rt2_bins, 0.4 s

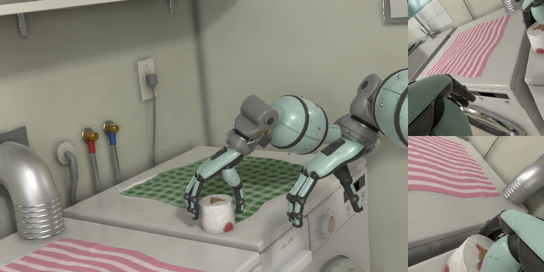R 675 -238 40, 0 -1 -100, 99 -15 0, 77, tips 15 3 124, 21 95 126, 4 94 125, -12 93 122. L 525 -8 93, 0 0 -100, -100 0 0, 96, tips 15 12 123, 21 -106 124, 4 -106 125, -13 -107 122. Camera 893 966 501, -16 -96 -24, -98 19 -10

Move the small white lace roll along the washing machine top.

0 128 128 128 128 128 128 87 128 131 128 128 124 128 128 125 128 128 123 128 128 128 128 128 128 128 0 128 128 128 128 128 128 128 128 128 128 128 128
